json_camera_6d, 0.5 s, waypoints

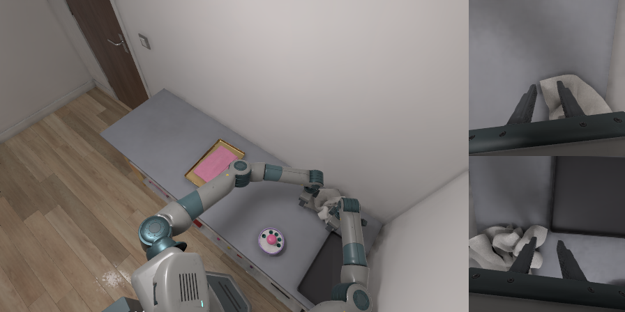R 481 341 1233, 6 52 85, -69 64 -34, 46. L 371 237 1331, 4 51 86, 54 -73 41, 46. Base. Camera 1283, -1 -56 -83
{"right": {"position": [0.481, 0.341, 1.233], "rotation": [0.724, 0.566, -0.394, -0.687, 0.640, -0.344], "gripper": 0.046}, "left": {"position": [0.371, 0.237, 1.331], "rotation": [-0.838, -0.449, 0.312, 0.545, -0.731, 0.412], "gripper": 0.046}, "base": [0.000, 0.000, 0.000]}

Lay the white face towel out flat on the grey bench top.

{"right": {"position": [0.495, 0.357, 1.277], "rotation": [0.717, 0.570, -0.402, -0.694, 0.636, -0.336], "gripper": 0.046}, "left": {"position": [0.378, 0.251, 1.354], "rotation": [-0.852, -0.428, 0.302, 0.521, -0.748, 0.411], "gripper": 0.046}, "base": [0.000, 0.000, 0.000]}
